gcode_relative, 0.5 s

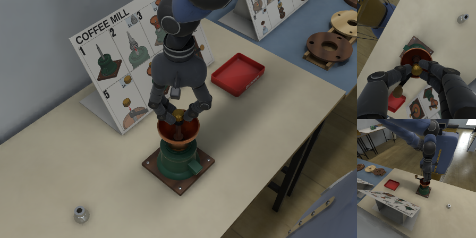R 503 29 210, 0 0 -100, 81 59 0, 15, tips 0 -22 176, 15 14 177, -15 16 178. Camera 103 434 873, 45 -45 -77, -71 -70 0

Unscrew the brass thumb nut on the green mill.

G91 G1 X0.5 Y-0.2 Z0.4 A0.1 B0.0 C4.5 S0.2
M100 (thumb) 0.0 3.2 -1.4
M100 (index) 0.0 -2.4 -0.3
M100 (middle) 0.0 -3.0 -0.7
